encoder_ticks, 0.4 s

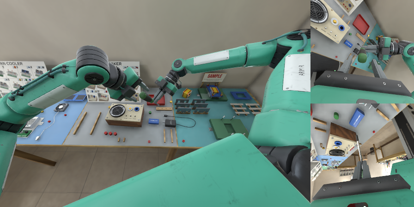R joints -66 126 52 112 154 -51 -89, 480 -154 211, -25 74 -62, -94 -33 -1, 5. L joints 81 20 -65 122 77 -82 106, 451 -78 311, 21 -54 -82, 6 -83 56, 60. Torso joints 629. Base. Head -20 49. Camera 129 -28 615, 62 -23 -75, -34 -94 0
1298,3477,2642,3322,3798,1464,1038,5,2973,2280,1308,3439,2921,1110,3252,60,629,0,0,2048,1819,2602

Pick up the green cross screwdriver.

1298,3477,2642,3322,3799,1463,1037,0,2954,2264,1275,3418,2882,1134,3176,60,629,0,0,2048,1818,2602
